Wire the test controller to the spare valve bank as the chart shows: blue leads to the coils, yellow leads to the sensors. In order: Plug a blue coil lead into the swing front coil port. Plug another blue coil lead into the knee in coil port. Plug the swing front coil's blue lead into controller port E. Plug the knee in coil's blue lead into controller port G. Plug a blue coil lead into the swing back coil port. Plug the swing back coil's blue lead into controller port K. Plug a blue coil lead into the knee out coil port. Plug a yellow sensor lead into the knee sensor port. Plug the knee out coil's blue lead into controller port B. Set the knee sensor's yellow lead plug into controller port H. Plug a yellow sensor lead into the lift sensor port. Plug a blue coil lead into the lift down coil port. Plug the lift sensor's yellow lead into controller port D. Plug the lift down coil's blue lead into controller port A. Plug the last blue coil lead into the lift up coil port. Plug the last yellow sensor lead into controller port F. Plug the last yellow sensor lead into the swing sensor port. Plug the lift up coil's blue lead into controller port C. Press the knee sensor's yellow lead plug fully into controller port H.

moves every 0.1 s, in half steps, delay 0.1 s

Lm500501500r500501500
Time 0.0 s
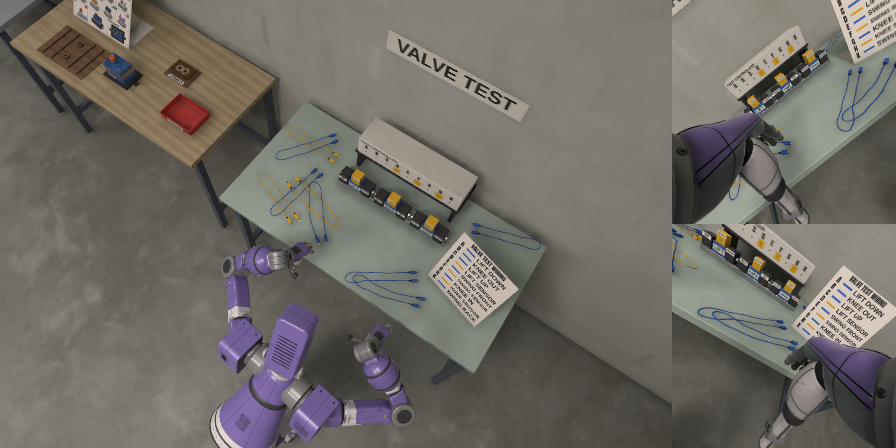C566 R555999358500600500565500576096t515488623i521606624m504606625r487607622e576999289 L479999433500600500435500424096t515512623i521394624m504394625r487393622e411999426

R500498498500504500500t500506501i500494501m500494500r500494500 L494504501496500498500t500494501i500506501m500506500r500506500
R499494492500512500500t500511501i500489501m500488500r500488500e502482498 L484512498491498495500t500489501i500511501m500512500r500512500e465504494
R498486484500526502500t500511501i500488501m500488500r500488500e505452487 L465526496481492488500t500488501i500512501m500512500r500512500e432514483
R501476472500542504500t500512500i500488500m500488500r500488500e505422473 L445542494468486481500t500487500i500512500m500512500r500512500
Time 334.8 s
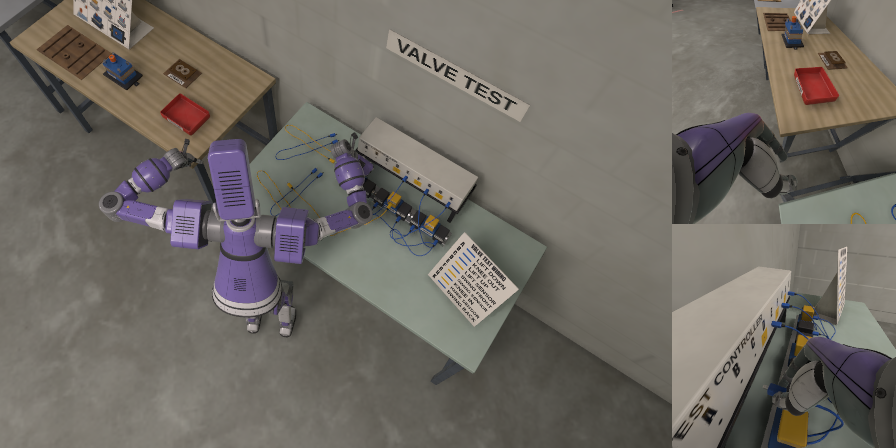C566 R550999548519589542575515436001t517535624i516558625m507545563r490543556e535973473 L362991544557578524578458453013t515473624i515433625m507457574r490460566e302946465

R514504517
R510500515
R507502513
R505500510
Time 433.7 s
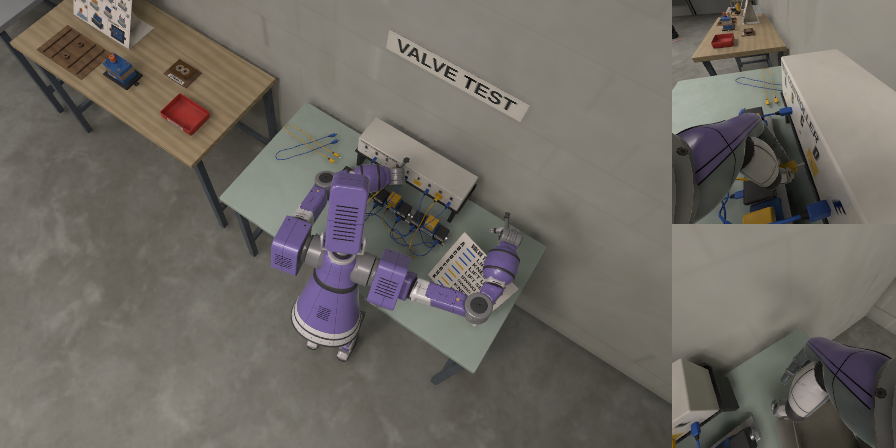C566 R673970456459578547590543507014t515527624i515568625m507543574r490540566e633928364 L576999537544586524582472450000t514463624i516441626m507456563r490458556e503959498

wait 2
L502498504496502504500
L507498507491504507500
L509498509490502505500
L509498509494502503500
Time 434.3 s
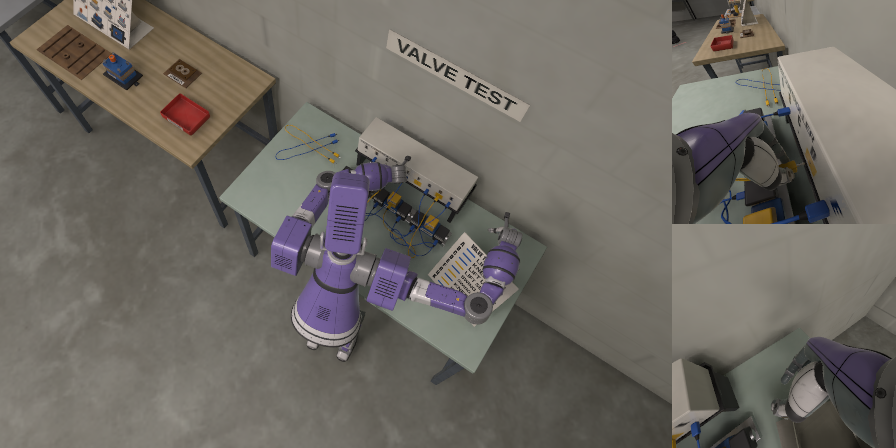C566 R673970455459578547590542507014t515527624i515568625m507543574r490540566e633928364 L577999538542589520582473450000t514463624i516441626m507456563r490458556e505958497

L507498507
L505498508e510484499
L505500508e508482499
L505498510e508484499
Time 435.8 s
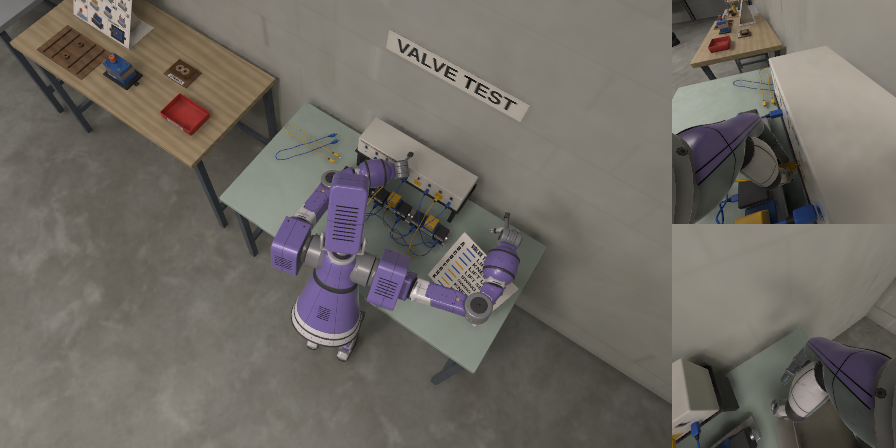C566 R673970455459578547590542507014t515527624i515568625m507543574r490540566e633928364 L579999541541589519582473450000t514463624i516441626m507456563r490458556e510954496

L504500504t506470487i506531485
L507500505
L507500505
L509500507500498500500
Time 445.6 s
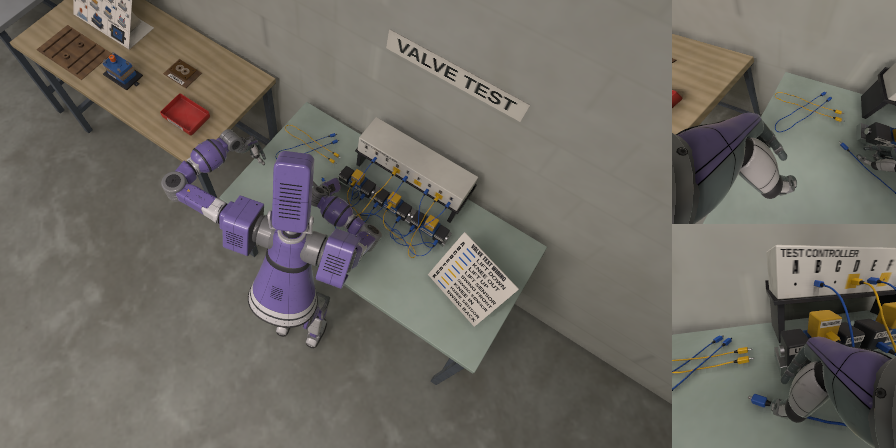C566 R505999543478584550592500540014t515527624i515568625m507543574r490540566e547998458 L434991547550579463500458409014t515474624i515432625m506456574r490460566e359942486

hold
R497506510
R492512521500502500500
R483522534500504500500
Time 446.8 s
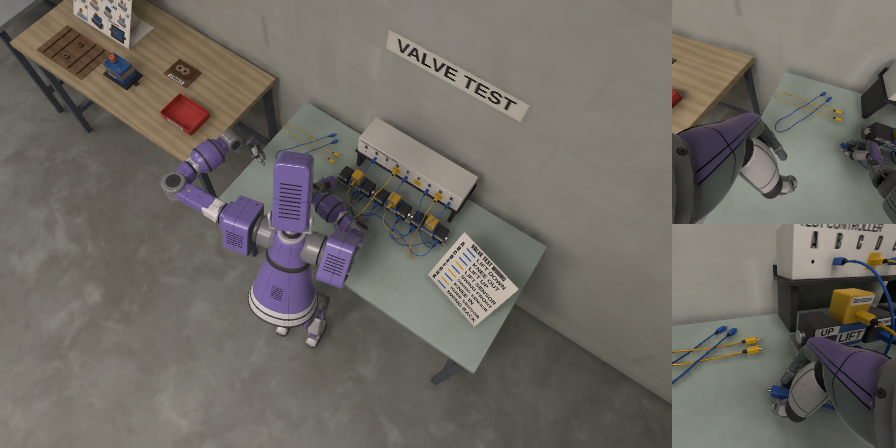C566 R501999553479584550593500538014t515527624i515568625m507543574r490540566e536999463 L434991547550579463500458409014t515474624i515432625m506456574r490460566e359942486

Rt500499500
Rt500505499i500495499r500501499
Rt500501500i500499500r500501500
Rt500503500i500497500
Rt501510498i502490498m500500498r500500498
Rt500500501i500499500m500500501r500499500
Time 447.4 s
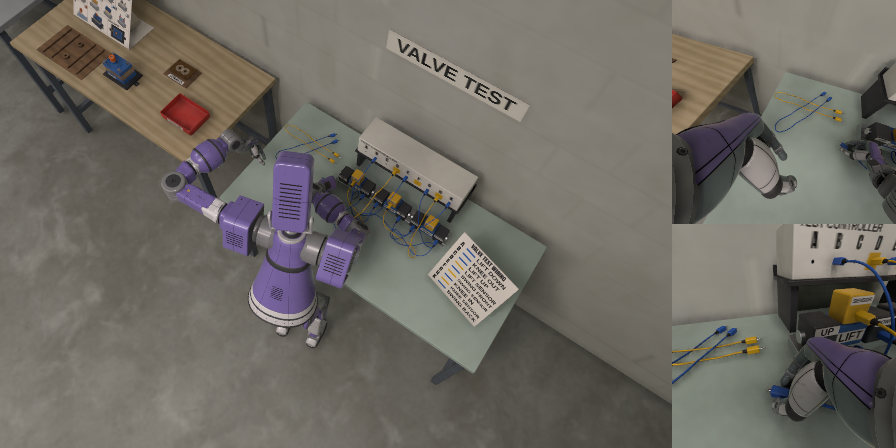C566 R501999553479584550593500538010t515529624i515565625m507543573r490541566e536999463 L434991547550579463500458409014t515474624i515432625m506456574r490460566e359942486

Rt501507498i501492498m500500499r500500499
Rt499494501i498506501m499500502r500500501
Rt500504499i500497499m499500500
Rt501511497i502489497m500500498r500500498
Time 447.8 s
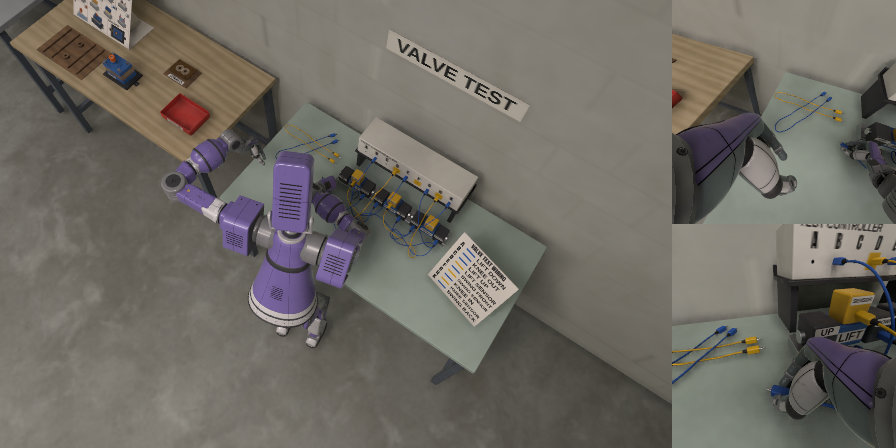C566 R501999553479584550593500538006t515532623i516562624m506543574r490540565e536999463 L434991547550579463500458409014t515474624i515432625m506456574r490460566e359942486

Rt502520493i503481493m500500497r500500497
Rm500500497
Rt502518494i503483494m500500497r500500497
R500498500m500500497r500500497
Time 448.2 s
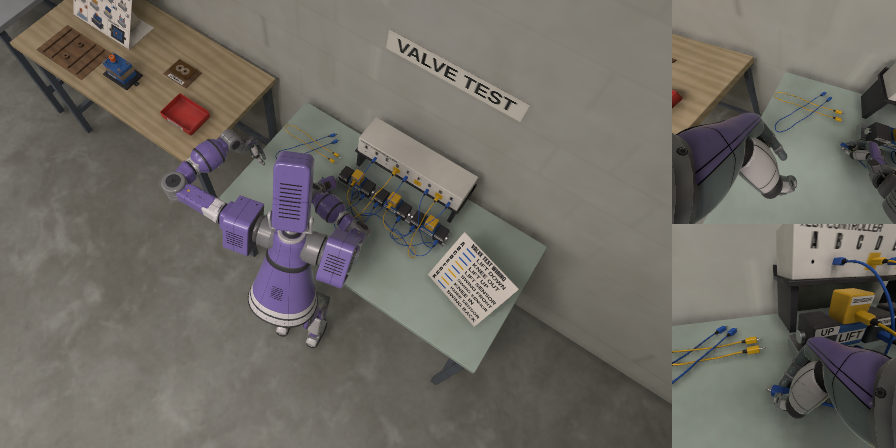C566 R501999553479584550593500538001t516535623i516559624m506543571r490540563e536999463 L434991547550579463500458409014t515474624i515432625m506456574r490460566e359942486

R500492500m500500497e505494506
R500482500i502482493m500500497r500501497e507490507
R500472500e509492505
R502462498i502482492m500500497r500501497e513492505
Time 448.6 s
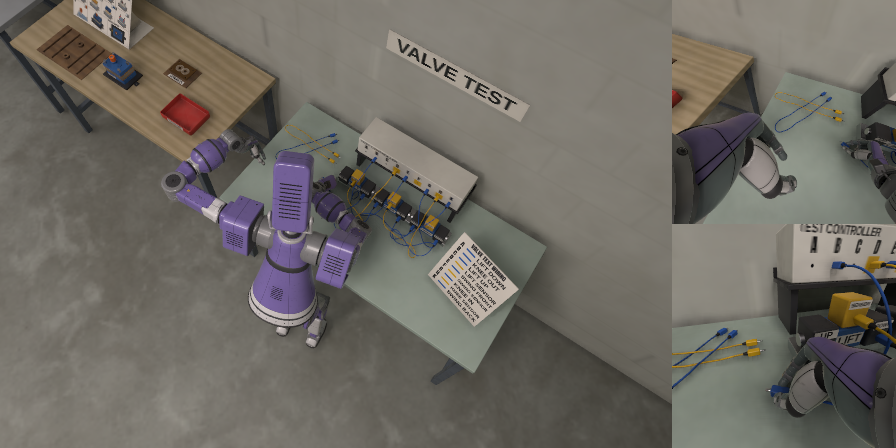C566 R501999553479584550593500538001t516536623i517559625m506544567r490541559e537998463 L434991547550579463500458409014t515474624i515432625m506456574r490460566e359942485

R504456496
R501452494
R499460494t502518493m500501498r500501499
R500470496
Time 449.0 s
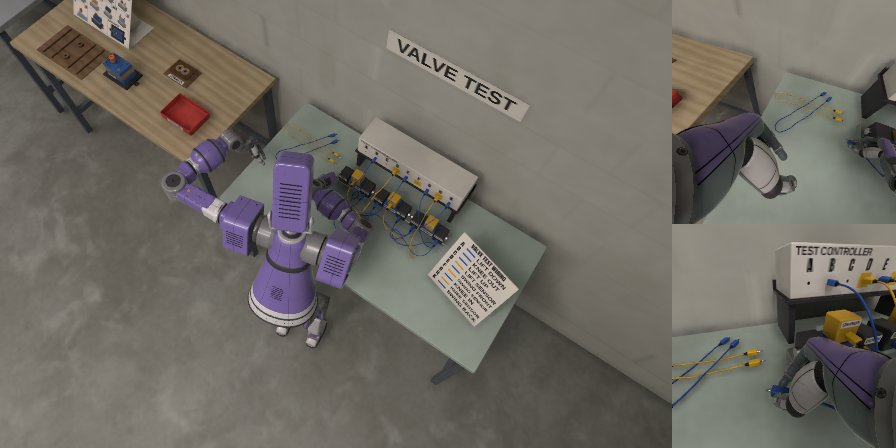C566 R501999552479584550593501538001t515535623i516558624m506544564r490542557e540996464 L434991547550579463500458409014t515474624i515432625m506456574r490460566e359942486

R500480498
R500492498
hold
hold
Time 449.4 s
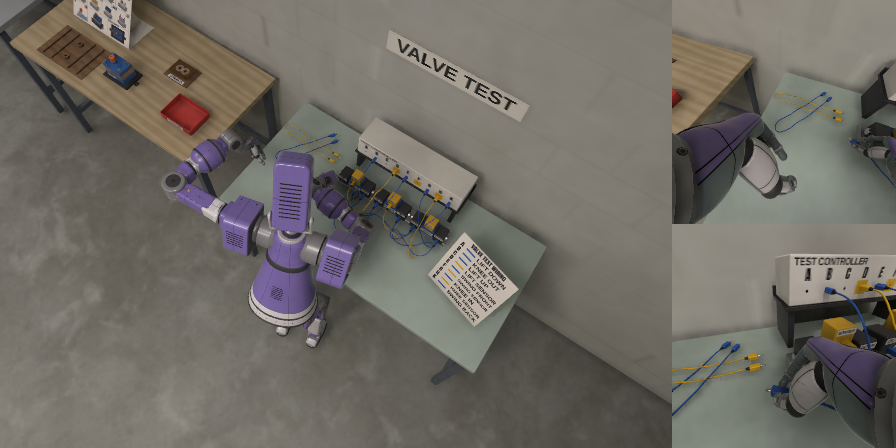C566 R501999551479584550593500538001t515535623i516558624m506545563r490543556e540995464 L434991547550579463500458409014t515474624i515432625m506456574r490460566e359942486

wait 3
R502488504
R507472509500504504500
R519454528499510514500e504478520
R531444547496518523500e501470530
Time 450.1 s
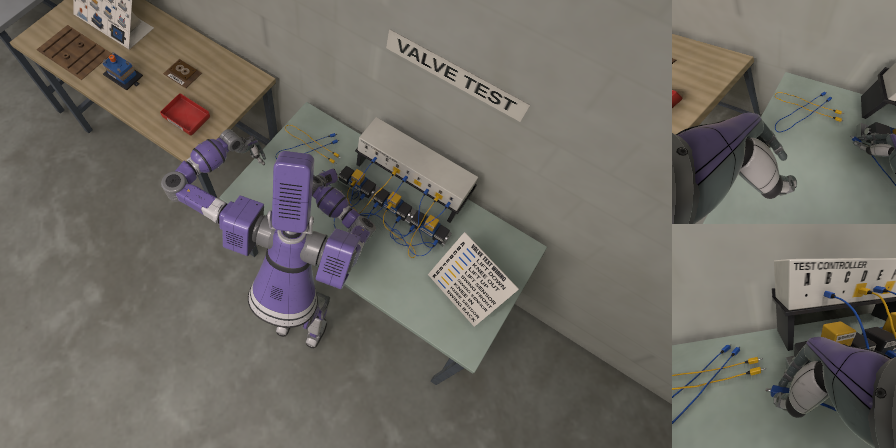C566 R502999552478583551593502536001t515535623i516558624m506545563r490543556e541995465 L434991547550579463500458409014t515474624i515432625m506456574r490460566e359942485

R546440553497530528500e495468533
R553448545497540528500e491474529
R558450532501546524500e489476525
R560456516500552520500e488478521
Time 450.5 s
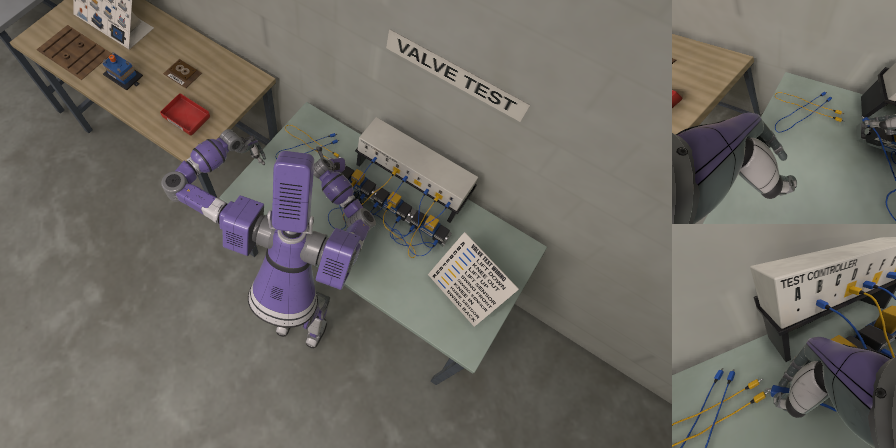C566 R512999563475580555597522513001t515535623i516558624m506545563r490543556e540989471 L434991547550579463500458409014t515474624i515432625m506456574r490460566e359942486

R560460500499556514500e488482517
R561466486499558508500e490484515
R558470474496558504500e492486515
R559470472496556500500
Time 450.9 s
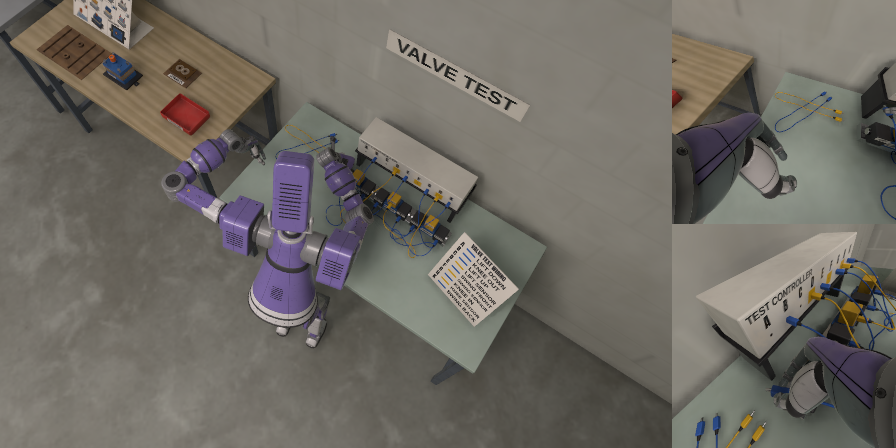C566 R525999562491578562591531474001t515535623i516558624m506545563r490543556e538985475 L434991547550579463500458409014t515474624i515432625m506456574r490460566e359942486

R548480477496544498500t503518493r500501500
R535488486496530498500
R524494495496520498500e505474514
R522494498496518498500e547432523
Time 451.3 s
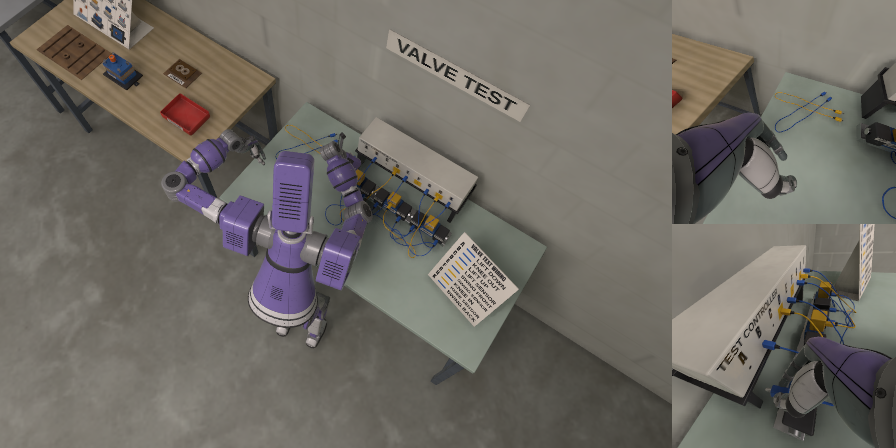C566 R535999558508580560580530449001t516535623i516558624m506545563r490543556e537982477 L434991547550579463500458409014t515474624i515432625m506456574r490460566e359942486

R532498499496518498500e555422522
R539504504494516499500e528452515
R526504513e501478510
R514504517498502500500
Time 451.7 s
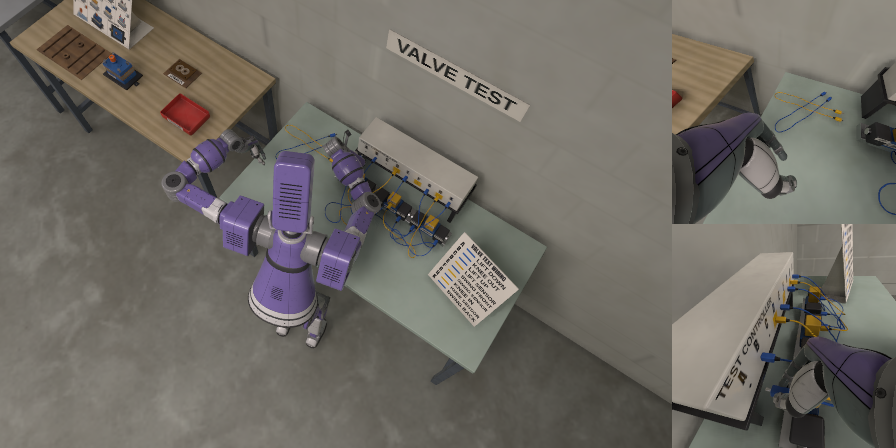C566 R541999559516581556574528439001t516535623i516558624m506545563r490544556e544970481 L434991547549579463500458409014t515474624i515432625m506456574r490460566e359942486

R510498517
R509504511
R507502507
R505500506
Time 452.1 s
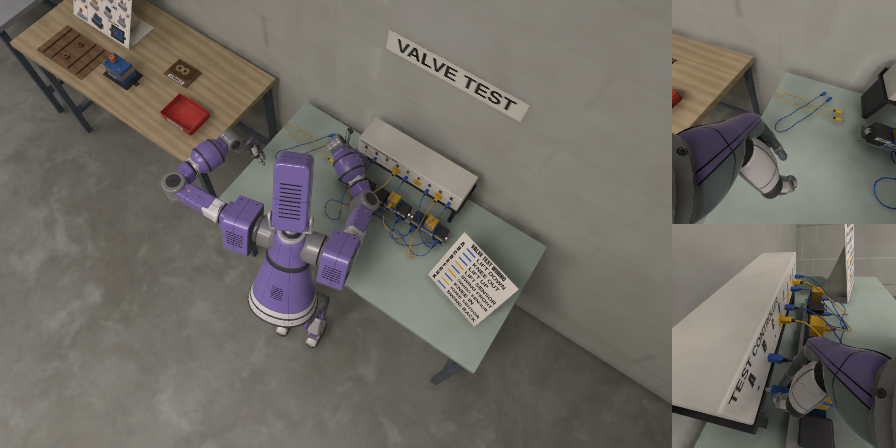C566 R543999561516582556574527438001t516535623i516558624m506545563r490544556e542968483 L434991547550579463500458409014t515474624i515432625m506456574r490460566e359942485

hold
hold
hold
hold
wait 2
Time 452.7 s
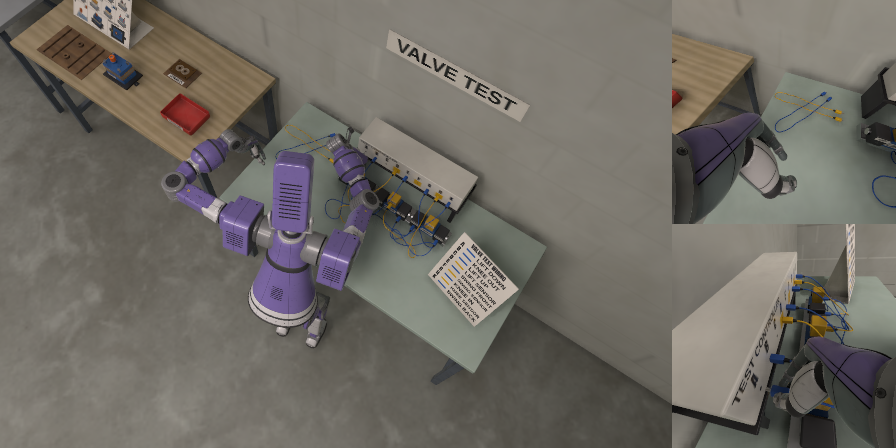C566 R544999562516581556574527439001t516535623i516558624m506545563r490544556e542968483 L434991547550579463500458409014t515474624i515432625m506456574r490460566e359942486

R500500502504500498500
R500502504508500495500
R501502506506500495500
R503500506504500498500
R503500508t504518493
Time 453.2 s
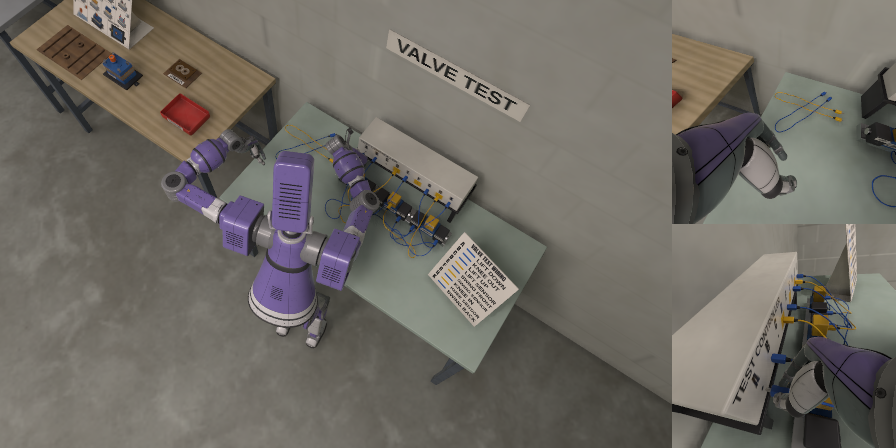C566 R544999563518579558575528439001t516535623i516558624m506545563r490544556e542969482 L434991547550579463500458409014t515474624i515432625m506456574r490460566e359942486

R505500508
R505498508
R505498506
R503500506
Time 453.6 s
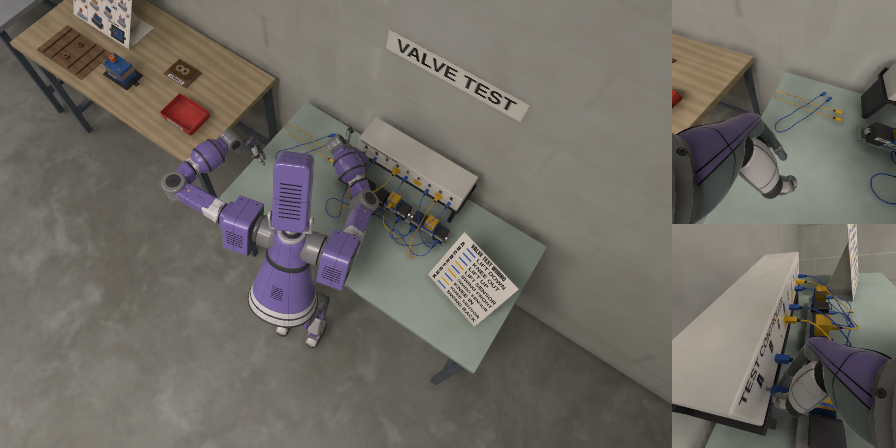C566 R545999564518579559575528440001t517535623i516559624m506545563r490544556e542968483 L434991547550579463500458409014t515474624i515432625m506456574r490460566e359942486

R503500506
R503500506
hold
hold
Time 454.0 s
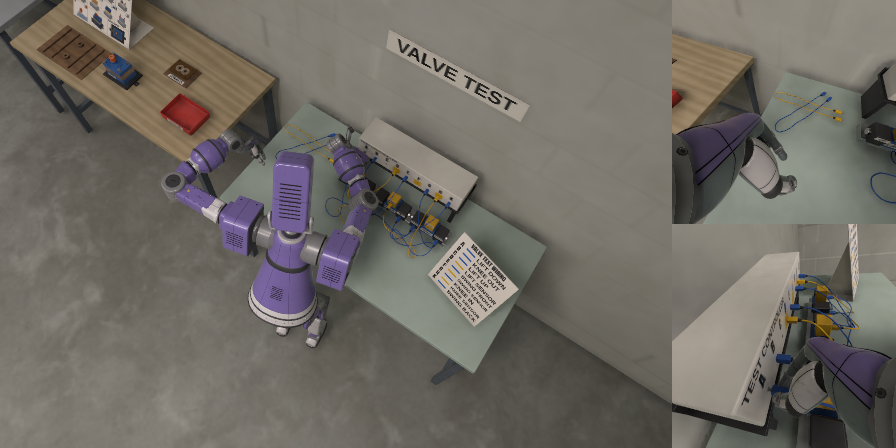C566 R545999565518579559575528440001t516536623i516559624m506545563r490544556e541968483 L434991547550579463500458409014t515474624i515432625m506456574r490460566e359942485

hold
R503500506500502500500t503523490i504478490
R503498508500504500500t503524490i504477489
R503498510500506500500t504525490i505475489
R503500512
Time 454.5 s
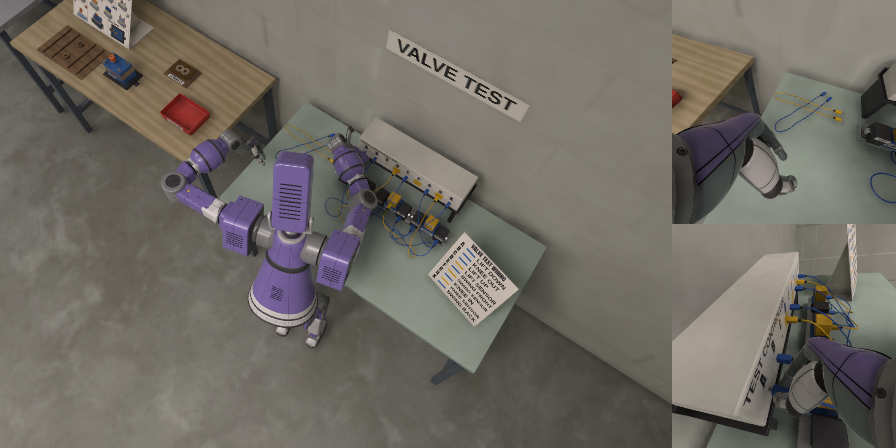C566 R545999565519579558574528438001t516536623i516559624m506545563r490544556e540967484 L434991547550579463500458409014t515474624i515432625m506456574r490460566e359942485

R503500514502504498500
R506500515502504498500
R508500517
R508500517
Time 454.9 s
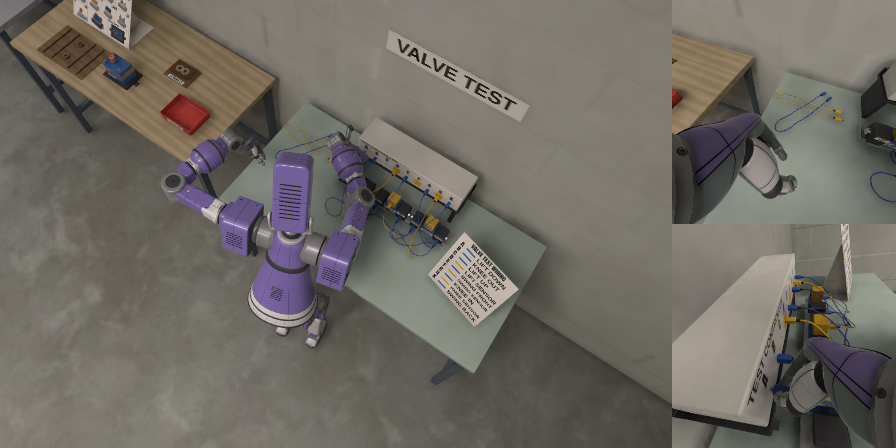C566 R545999566521579557572527436000t515538623i516560625m506545563r490544556e537966485 L433991546550579464500458409014t515474624i515432625m506456574r490460566e359942485

R507500513t506521491i505473487
hold
hold
hold
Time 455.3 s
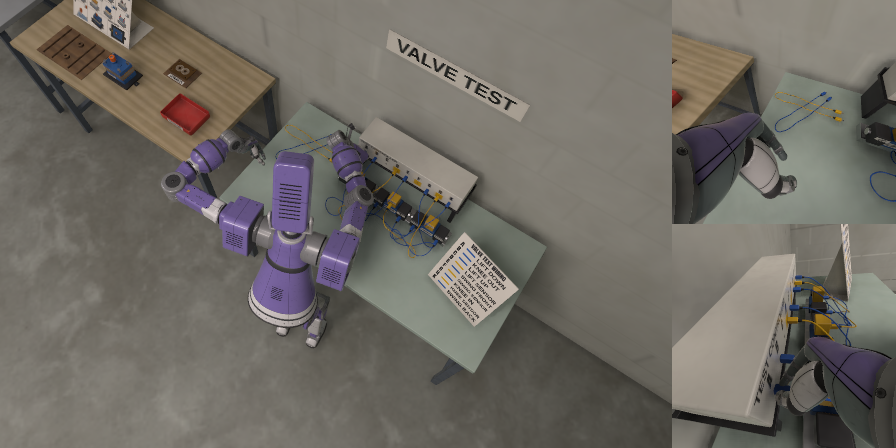C566 R546999567522579557571527435000t514539622i516560625m506545563r490544556e536965486 L434991547550579464500458409014t515474624i515432625m506456574r490460566e359942486

R503502506
R502502500t505515494i503479492
R502502498t502505498i501492498
R502500498t499500500i500501500
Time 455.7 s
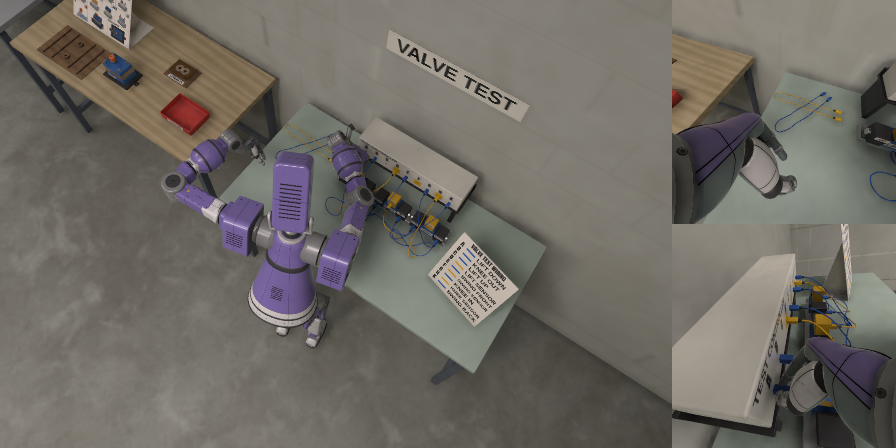C566 R546999567522579558571527436000t515538623i517560625m506545563r490544556e537965485 L434991547550579464500458409014t515474624i515432625m506456574r490460566e359942486

R500498496t499500500i499501500
R499494494t500500499i500501500
R500480482500498502500t500499499i500501499
R504468465500492504500t500494500i500505500m500500502r500499501
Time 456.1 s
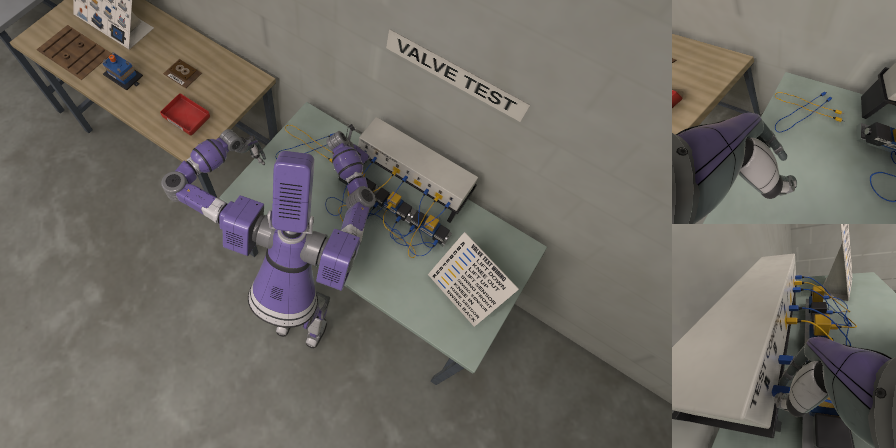C566 R546999566522579558572528436003t514536623i516563626m506544563r490544556e538966485 L434991547550579463500458409014t515474624i515432625m506456574r490460566e359942486

R522460443503482506500t501492501i499505500m500499506r500498505e590516454
R538458426503472508500t501493501i499503500r500499505e614518434
R553460412501464510500t501495501m500500506r500499505e620516413
R560464401499460512500i499500500m500500505r500499505e620512395
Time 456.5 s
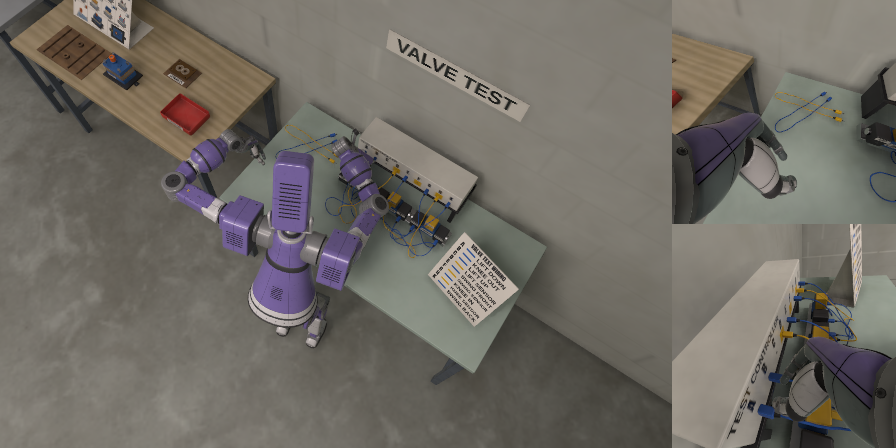C566 R550997556512578562578531445011t515529623i516567625m506543568r490542560e555969476 L434991547550579463500458409014t515474624i515432625m506456574r490460566e358942485

R566470399499458512500m500500505r500499504e612502382
R571480394497456512500m500500502r500499503e604496364
R571484392497456512500m500500502e591484354
R569486388497456510500e578470343
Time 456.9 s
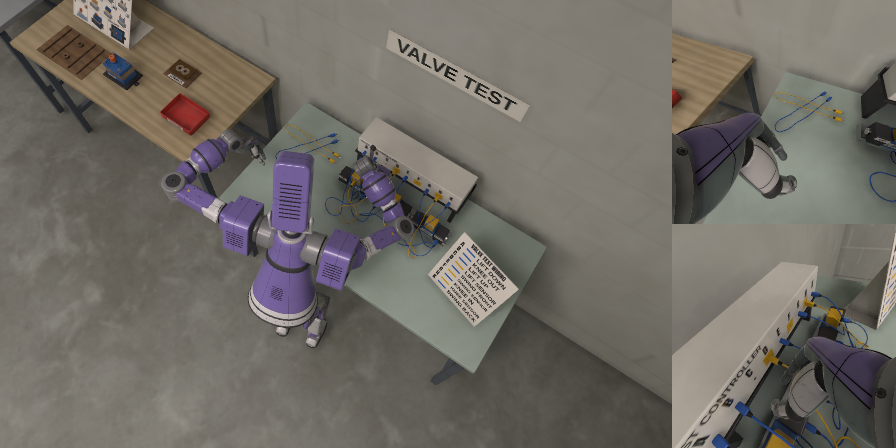C566 R562991535487578561587538470014t515526624i515568625m506543573r490541565e579970452 L434991547550579463500458409014t515474624i515432625m506456574r490460566e358942485

R558494387497460508500r500500501e561456339
R549498388497464506500
R535504394496468502500
R520506407498474500500
